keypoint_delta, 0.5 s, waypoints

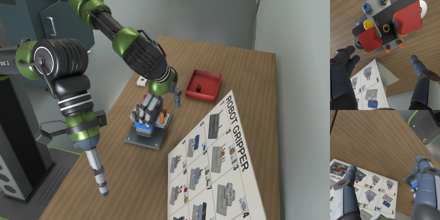R -146 500 386, 0 100 0, -50 0 87, 126, tips 0 -75 145, 12 74 147, -12 74 147. L 8 582 646, 0 100 0, 74 0 68, 118, tips 0 67 146, 12 -72 145, -12 -65 146. Base. Camera 692, 2 66 75, 100 -3 0

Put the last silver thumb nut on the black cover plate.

R501500500501501501499500500t500500500i500499501m500499501 L474500540491500492509500508t500500500i500509503m500500500 B500500500
